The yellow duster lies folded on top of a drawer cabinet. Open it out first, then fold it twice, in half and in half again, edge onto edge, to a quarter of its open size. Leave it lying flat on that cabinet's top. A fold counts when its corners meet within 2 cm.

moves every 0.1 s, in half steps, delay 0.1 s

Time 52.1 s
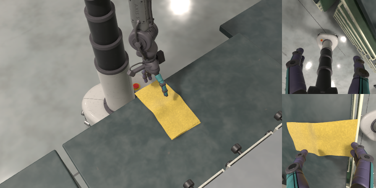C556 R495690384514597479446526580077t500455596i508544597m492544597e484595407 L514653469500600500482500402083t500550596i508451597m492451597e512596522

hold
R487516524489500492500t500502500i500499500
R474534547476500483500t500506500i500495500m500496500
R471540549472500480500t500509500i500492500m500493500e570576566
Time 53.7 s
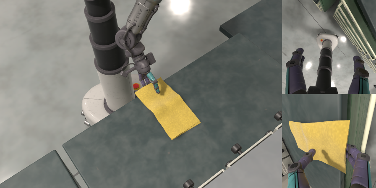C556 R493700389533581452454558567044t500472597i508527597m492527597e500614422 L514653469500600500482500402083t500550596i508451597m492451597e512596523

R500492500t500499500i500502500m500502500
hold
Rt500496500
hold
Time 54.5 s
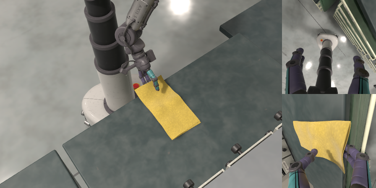C556 R493698390532582452454557568036t500476596i508523597m492523597e500613422 L514653469500600500482500402083t500550596i508451597m492451597e512596523

R497502504504500503500t500505500i500495500m500495500
R497502504504500503500t500505500i500495500m500495500
R498502502504500503500t500505500i500495500m500495500
R498502502504500503500t500505500i500495500m500494500
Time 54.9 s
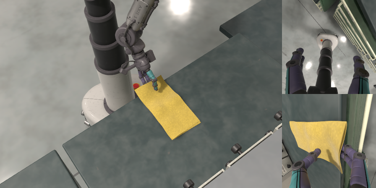C556 R492699390530584455452554569026t500481596i508518597m492518597e500613421 L514653469500600500482500402083t500550596i508451597m492451597e512596523

R498502502504500503500t500505500i500495500m500494500
R499502504504500503500t500505500i500495500m500494500
R499504504504500503500t500505500i500495500m500494500
R497504504504500503500t500505500i500495500m500494500
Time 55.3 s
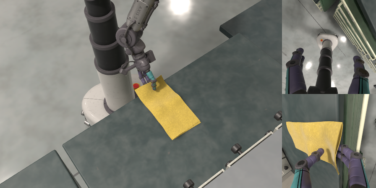C556 R492700391529586457451551571014t500487596i508513597m492512597e499612421 L514653469500600500482500402083t500550596i508451597m492451597e512596523

R498502502504500503500t500505500i500495500m500494500
R498502502504500503500t500505500i500495500m500494500
R497502504504500503500t500505500i500495500m500494500
R497502504504500503500t500505500i500495500m500494500
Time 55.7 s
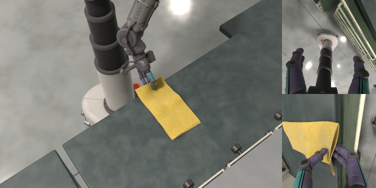C556 R492701391527587460450548572003t500493596i508507597m492506597e499612420 L514653469500600500482500402083t500550596i508451597m492451597e512596523

R498502502t500506500i500494500m500494500
Rt500507499i500494499m500493499
Ri500493499
Rt500505497i500496498m500494497
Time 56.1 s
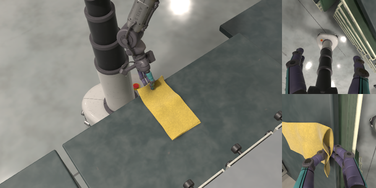C556 R491701392526588461450547573000t500494598i508504598m492503599e499612419 L514653469500600500482500402083t500550596i508451597m492451597e512596523

Rt500510495i500492496m500490495
Rt500515492i500489494m500487493
Rt500516491i500489494m500486493
Rt500516492i500489495
hold
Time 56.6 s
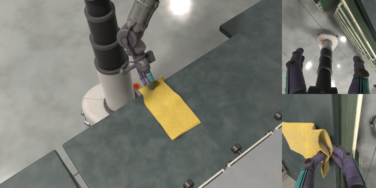C556 R491701392526588461450547573000t500495597i508503597m492502598e499612419 L514653469500600500482500402083t500550596i508451597m492451597e512596523

R500496498502500502500t500514493i500490495m500488494
R505478491513500508500t500513494i500491496
R513460482524500515500t500512494i500492496m500489495
R517454476528500518500m500490495
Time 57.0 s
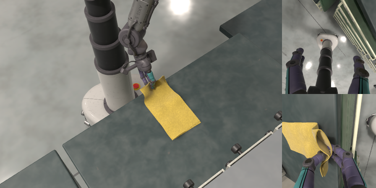C556 R493697390521593470447537577000t500495597i508503597m492502598e494603415 L514653469500600500482500402083t500550596i508451597m492451597e512596523

R518456472528500520500t500511495i500493497
R522462469528500520500m500490496
R525470463528500520500m500491496
R528478457526500518500t500510495e446512438
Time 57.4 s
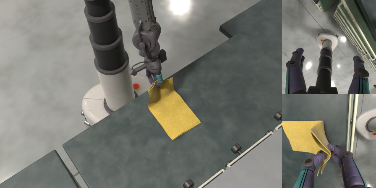C556 R498688383506599490444512582000t500495597i508503597m492502599e478594400 L514653469500600500482500402083t500550596i508451597m492451597e512596523

R530486454522500515500
R532494454520500515500
R533502452517500512500
R533510452515500510500
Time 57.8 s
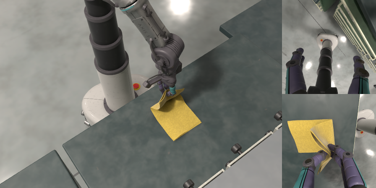C556 R505687372496600505444493582000t500495597i508503597m492502598e474604391 L514653469500600500482500402083t500550596i508451597m492451597e512596523

R530514456513500508500
R518508472
hold
hold
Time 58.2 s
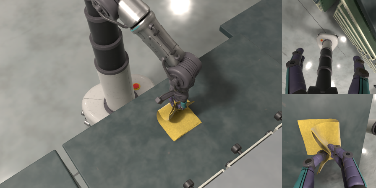C556 R509689366492599511444486582000t500495597i508503597m492502598e477613389 L514653469500600500482500402083t500550596i508451597m492451597e512596523

hold
R500500498
R501502496
R506512489502500502500
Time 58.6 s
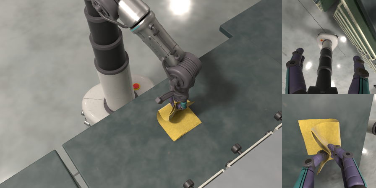C556 R509689366492599511444486582000t500495597i508503597m492502598e477614389 L514653469500600500482500402083t500550596i508451597m492451597e512596523

R509524479503500504500
R509530477
R509530481500500498500
R506528485497500496500
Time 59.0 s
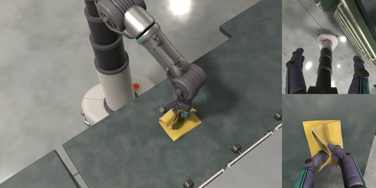C556 R511695361491599513444484581000t500495597i508503597m492502598e480625390 L514653469500600500482500402083t500550596i508451597m492451597e512596523

R504524488495500495500
R503514492
R502504498498500500500
hold
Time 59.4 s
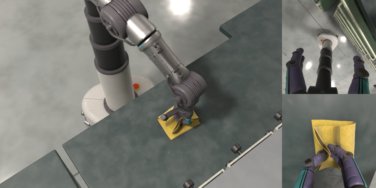C556 R512699360493599510444487582000t500494597i508503598m492502598e480629390 L514653469500600500482500402083t500550596i508451597m492451597e512596523

hold
R498494502
R495488505
R493486507502500502500
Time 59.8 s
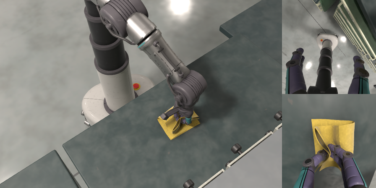C556 R511697360493599510444488582000t500495597i508503598m492502598e480627390 L514653469500600500482500402083t500550596i508451597m492451597e512596523

R493488509503500504500
R492490511506500503500
R493490509506500503500
R493494505504500503500
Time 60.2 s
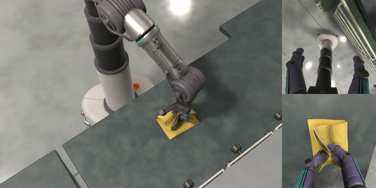C556 R510695362490599514444483581000t500495597i508503598m492502598e479624389 L514653469500600500482500402083t500550596i508451597m492451597e512596523

hold
hold
R492484511498502498500
R487468524496506497500
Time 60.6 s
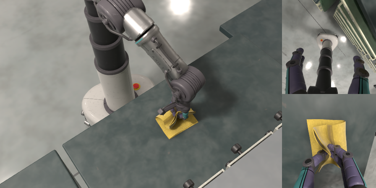C556 R509693363490599514445483582000t500495597i508503598m492502598e478620389 L514654469500600500482500402083t500550596i508451597m492451597e512596523

R482464530493506495500
R479468534491502495500
R477476537489500494500
R475484539487500492500
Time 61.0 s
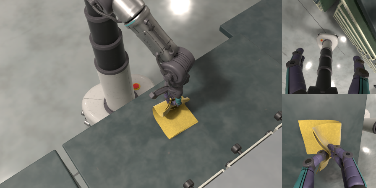C556 R504687371495600507446492584000t500495597i508503598m492502598e473605390 L514653469500600500482500402083t500550596i508451597m492451597e512596523

R474490541487500490500
R475496539489500492500
R485498524492500497500
hold
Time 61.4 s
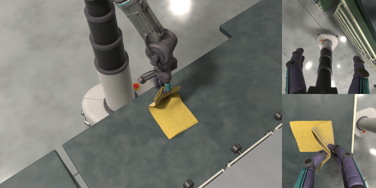C556 R500685378500600498446502584000t500495597i508503598m492502598e473596394 L514653469500600500482500402083t500550596i508451597m492451597e512596523

hold
R498500500
hold
hold
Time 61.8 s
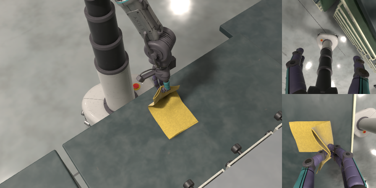C556 R500685378500600498446502584000t500495597i508503598m492502598e473596394 L514653469500600500482500402083t500550596i508451597m492451597e512596523

hold
R507500493511504506500
R512500483521506511500
R511500479522506513500
R511500477524506515500
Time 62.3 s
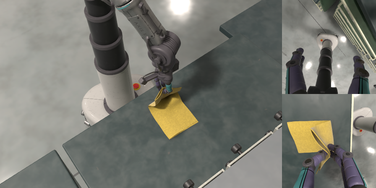C556 R501686376495600508449490585000t500495597i508503598m492502598e472602390 L514653469500600500482500402083t500550596i508451597m492451597e512596523

R513502476524504515500
R516504474522502513500
R516506472523502511500
R516506472521502511500
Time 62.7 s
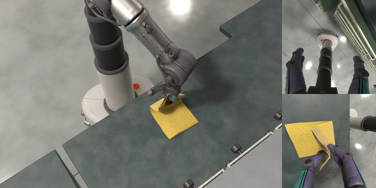C556 R504686370484595526453469583000t500495597i508503598m492502598e476616388 L514653469500600500482500402083t500550596i508451597m492451597e512596523

R510504483513500506500
hold
hold
hold
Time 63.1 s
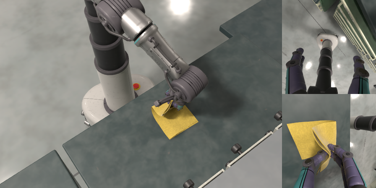C556 R506687368481592534455461580000t500495597i508503598m492502598e479624389 L514653469500600500482500402083t500550596i508451597m492451597e512596523

R503502492494498499500
R506506487490496497500
R506508485491494495500
R506508485491494495500
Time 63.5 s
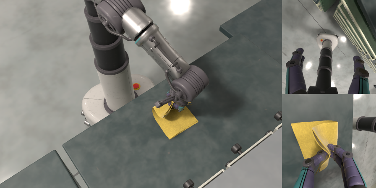C556 R507688366482594530453465581000t500495597i508503598m492502598e479625389 L514653469500600500482500402083t500550596i508451597m492451597e512596523

hold
R500502498498500498500
hold
hold
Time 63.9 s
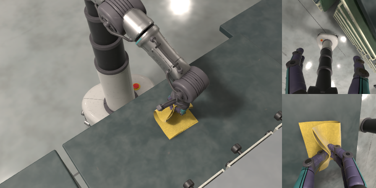C556 R508689364484595526450469581000t500495597i508503598m492502598e479625389 L514653469500600500482500402083t500550596i508451597m492451597e512596523

R501502496498500500500
R503506494494500497500
R505506493495500495500
R503506492494500497500
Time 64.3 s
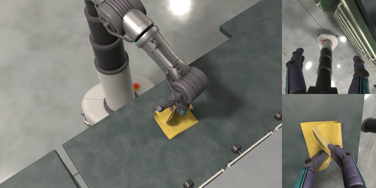C556 R508690363485596524450472582000t500495597i508503598m492502598e479626389 L514653469500600500482500402083t500550596i508451597m492451597e512596523

hold
hold
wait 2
R502500498498500498500t500506498i500498499m500496498
Rt500488502i500515503m500515502
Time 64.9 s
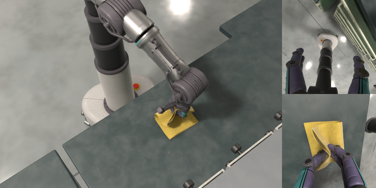C556 R508691362486597522450474582000t500495597i508503598m492502598e479626389 L514653469500600500482500402083t500550596i508451597m492451597e512596523

R500500498498500498500t500467501i500535502m500536501
Rt500460498i500536500m500540498
R500500498498500500500i500531496m500532496
R500500498496498499500t500484496
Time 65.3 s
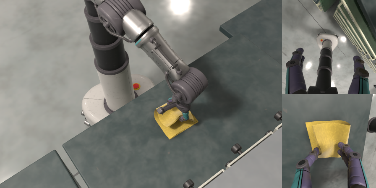C556 R509691362487597521449476583057t500464599i508532600m492533600e479626389 L514653469500600500482500402083t500550596i508451597m492451597e512596523

R500500498i500509497m500508498
R500500498498500498500i500504499
R500498498
R500494498496500497500
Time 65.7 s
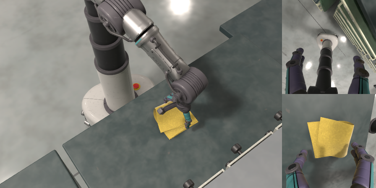C556 R509691361488598519448478583079t500455596i508545597m492545597e479625389 L514653469500600500482500402083t500550596i508451597m492451597e512596523

R502486498491500495500
R500478498489500492500
R494472499487500492500
R488470496487500492500
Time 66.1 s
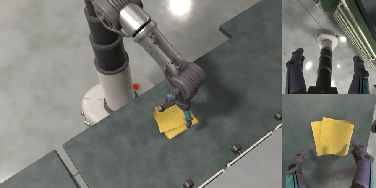C556 R509688360492599512448486584080t500454596i508545597m492545597e476616388 L514653469500600500482500402083t500550596i508451597m492451597e512596523

R475470493489498492500
R459470488489496492500
R444470484491494495500
R438474482493494495500
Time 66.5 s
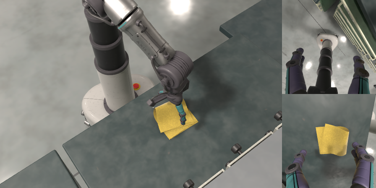C556 R502681358498600503445497584080t500454596i508545597m492545597e467605386 L514653469500600500482500402083t500550596i508451597m492451597e512596523

R459484488e457480492
Re482496496
hold
hold
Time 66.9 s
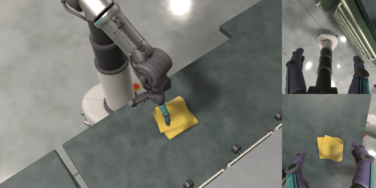C556 R495678356500600500444500583080t500454596i508545597m492545597e461602385 L514653469500600500482500402083t500550596i508451597m492451597e512596523

R493506505498530500500
R489512509498560500500
R488514511500568500500
R488516511500570500500
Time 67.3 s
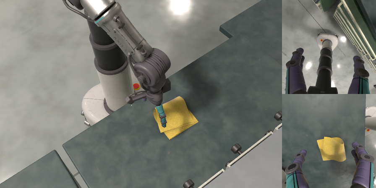C556 R494680357500600500470500595080t500454596i508545597m492545597e463601386 L514653469500600500482500402083t500550596i508451597m492451597e512596523

R488516511500570500500
R488514511500570500500
R488514511500570500500
R487514510500568500500
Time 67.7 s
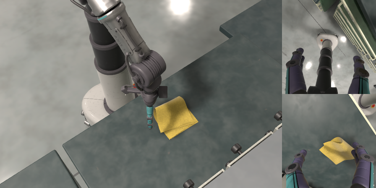C556 R491684360500600500523500597080t500454596i508545597m492545597e466600388 L514653469500600500482500402083t500550596i508451597m492451597e512596523

R487514508500568500500
R488516511500570500500
R488516511500570500500
R489514509500564500500
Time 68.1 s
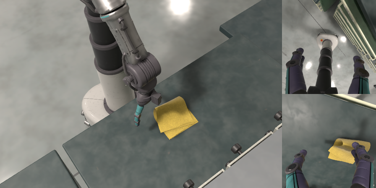C556 R489687362500600500570500572080t500454596i508545597m492545597e469600390 L514653469500600500482500402083t500550596i508451597m492451597e512596523

R493508505500540500500
hold
hold
hold
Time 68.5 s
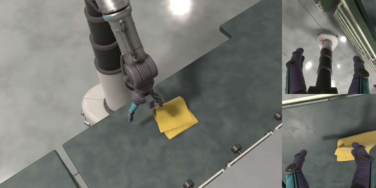C556 R487689363500600500585500553080t500454596i508545597m492545597e470601390 L514653469500600500482500402083t500550596i508451597m492451597e512596523

R500508498
R501516496
R501518494
R501518494
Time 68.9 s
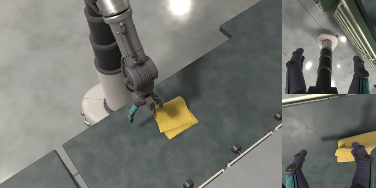C556 R487691362500600500585500553080t500454596i508545597m492545597e471603389 L514653469500600500482500402083t500550596i508451597m492451597e512596523

R499516494
R499516494
R499516494
R499514494
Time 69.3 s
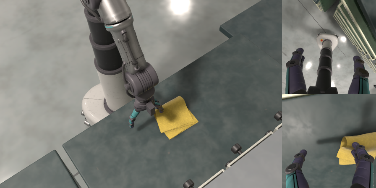C556 R487695361500600500585500553080t500454596i508545597m492545597e471607388 L514653469500600500482500402083t500550596i508451597m492451597e512596523

R499514496
R501514496
R501514496
R498514498
